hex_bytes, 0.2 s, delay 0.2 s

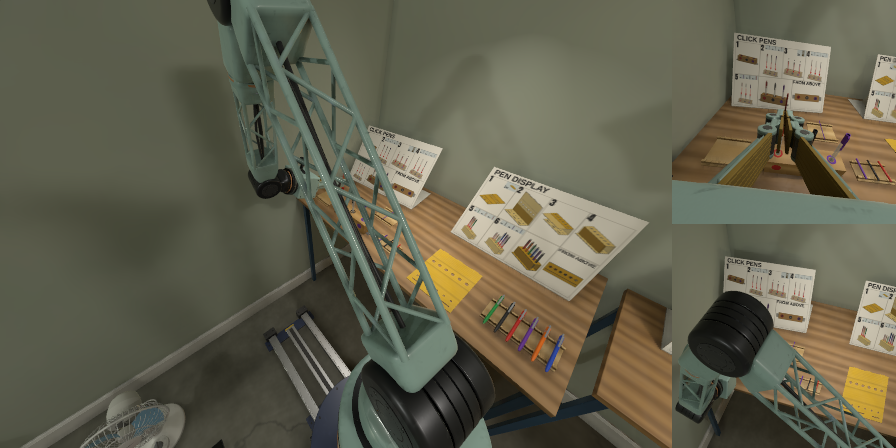R 16 504 823, 72 37 59, 63 0 -77, 2. Camera 684, 0 67 74, 100 0 0

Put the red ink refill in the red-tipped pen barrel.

7F97FF7FF800800800FFF
